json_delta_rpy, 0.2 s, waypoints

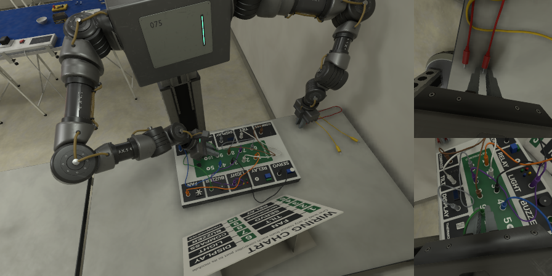R 347 19 79, 17 66 -73, 97 -25 0, 11. L 326 453 15, 1 -1 -100, 100 -3 1, 15. Base. Camera 774 -129 831, -55 15 -82, 36 93 -6

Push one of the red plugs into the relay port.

{"right": {"position": {"x": 5.1, "y": 13.1, "z": 0.9}, "grip": 0.00}, "left": {"position": {"x": 0.3, "y": 0.0, "z": 0.0}, "grip": 0.00}, "base": {"forward": 0.1, "left": 0.0, "turn_left": 0.0}}
